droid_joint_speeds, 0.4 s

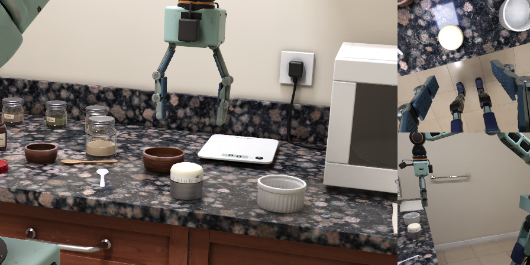R joints 11 46 6 60 -4 75 -6, 650 -89 175, -1 0 -100, 0 -100 0, 95. Torso joints 430. Camera -457 -373 412, 95 23 -23, 25 -97 5

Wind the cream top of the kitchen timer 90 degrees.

[-0.11, 0.50, -0.02, -0.54, -0.02, 0.02, 0.07, 0.35, 0.000]
